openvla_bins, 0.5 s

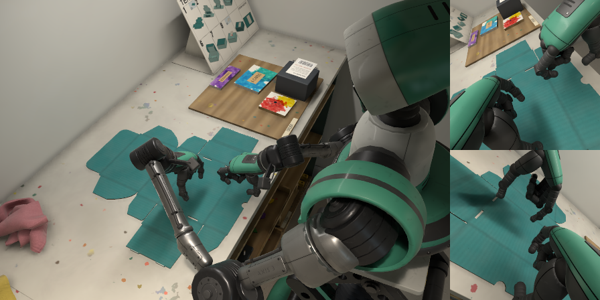R 36 107 1126, -9 69 72, -88 -39 27, 31, tips 16 15 107, 16 79 107, 6 43 74, -10 40 66, -22 39 59. L -85 95 1109, 16 77 62, -41 62 -67, 47, tips 15 -5 123, 15 -89 123, 6 -44 74, -10 -41 66, -21 -39 60. Base. Camera 906, 2 -72 -70

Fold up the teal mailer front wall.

128 128 128 128 128 128 81 128 128 128 128 128 128 128 128 128 128 128 128 128 128 128 131 125 136 128 135 134 125 128 128 128 128 128 128 128 128 128 128 128 128 128 128 128 128 128 128
